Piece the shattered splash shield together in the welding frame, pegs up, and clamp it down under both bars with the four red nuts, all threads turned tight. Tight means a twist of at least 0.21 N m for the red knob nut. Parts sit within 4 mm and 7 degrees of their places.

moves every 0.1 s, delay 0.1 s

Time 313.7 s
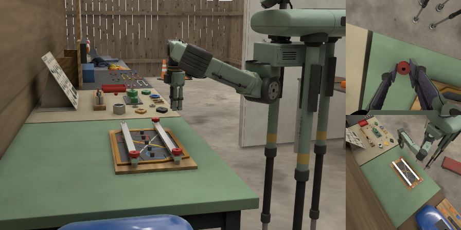C513 R500587672499600500553501415028e519532584

R453499455499455500500
R452500453499453501500
R453500453499454501500
R452501453499453501500e510493494
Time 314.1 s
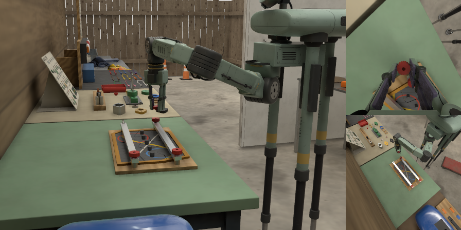C513 R481585653501600500594499466028e526533576

R454501456499456501500e506492499
R456500458499458501500e502494502
R465500466499466501500e499497503
R477502478499477501500e498499502
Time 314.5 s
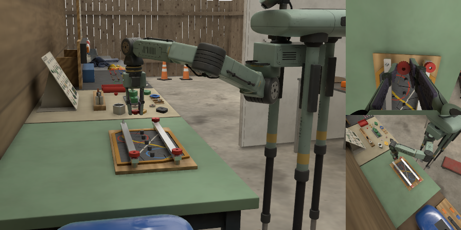C513 R461585634501600500595499532028e529530575

R487504489499488502500e499499501
R495507496
R499506500500499500500
hold
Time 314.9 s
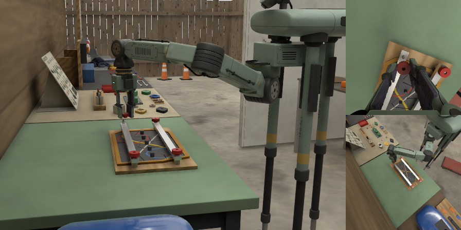C513 R454587627500600500585500552028e528530575

R500501500
hold
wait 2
R499501503
R497502505
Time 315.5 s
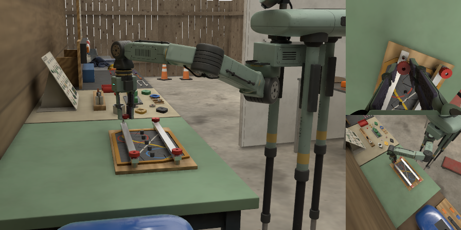C513 R454587627500600500585500553028e528531575

R495503506
R495503507
R496503506
R497502504
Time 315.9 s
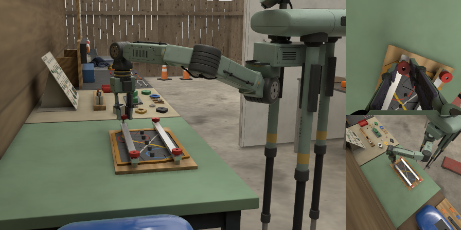C513 R452589630500600500585500553028e525532577

R499503502
R500504501
R500504500
R500503500
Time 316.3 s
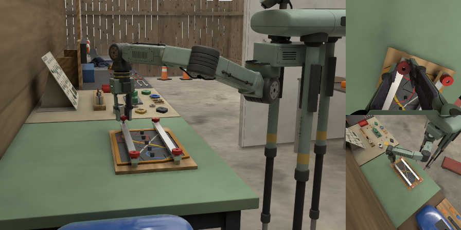C513 R452590631500600500585500553028e524533578

R500502500
hold
hold
R500502500500512500500
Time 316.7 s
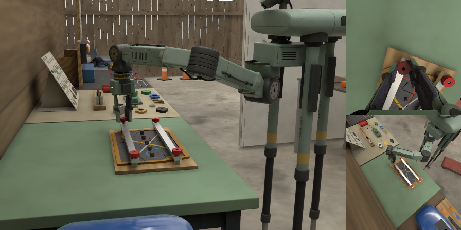C513 R452591631500600500585500553028e524533578

R500504500500526500500
R499504500500539500500e498509498
R499502501500549500500e498507499
R499503501500555500500
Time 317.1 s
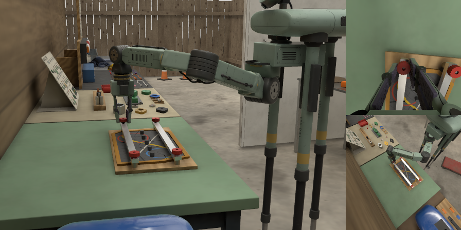C513 R451592631500600500598500520028e524536577

R499503501500556500500
R499503501500555500500e497511499
R499503502500556500500
R499503502500556500500e497508500
